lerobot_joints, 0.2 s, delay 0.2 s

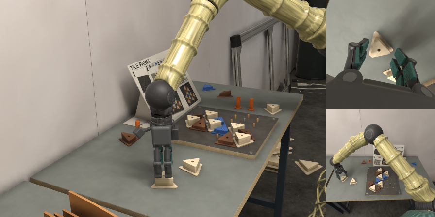R joints 122 8 23 83 -32 -48 55, 853 -104 61, -2 1 -100, -43 -90 0, 66. Torso joints 663. Base. Camera 1224 821 625, -35 -87 -35, -92 38 -3
{"j1.pos": 122.2, "j2.pos": 7.9, "j3.pos": 23.3, "j4.pos": 83.2, "j5.pos": -32.0, "j6.pos": -47.6, "j7.pos": 55.1, "grip.pos": 59, "t1.pos": 662.6, "forward.pos": 0.0, "left.pos": 0.0, "turn_left.pos": 0.0}

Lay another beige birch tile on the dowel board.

{"j1.pos": 122.0, "j2.pos": 7.8, "j3.pos": 23.1, "j4.pos": 83.5, "j5.pos": -32.3, "j6.pos": -46.7, "j7.pos": 55.2, "grip.pos": 59, "t1.pos": 663.3, "forward.pos": 0.1, "left.pos": 0.0, "turn_left.pos": 0.0}
